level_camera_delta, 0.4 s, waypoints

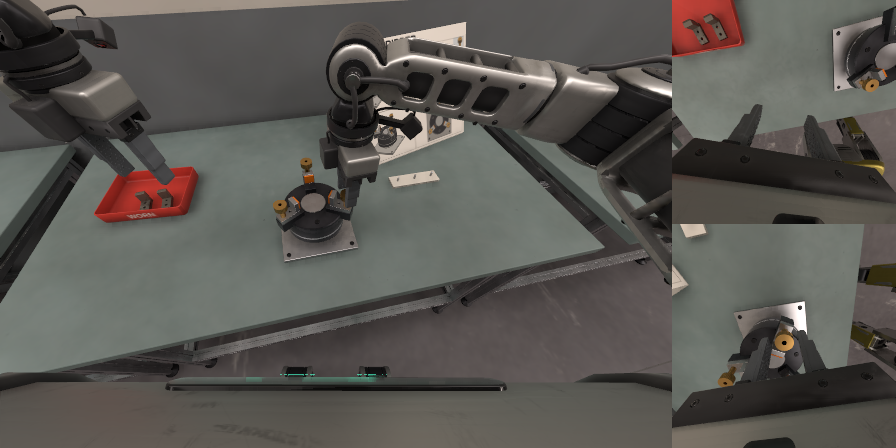R 21 311 291, -1 100 2, 27 2 -96, 38. L -277 219 247, 0 100 0, 97 0 -24, 60. Base. Head 0 55. Camera 1308, 0 82 57, 100 0 0

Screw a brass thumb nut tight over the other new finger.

R500500500500500500489 B500500500
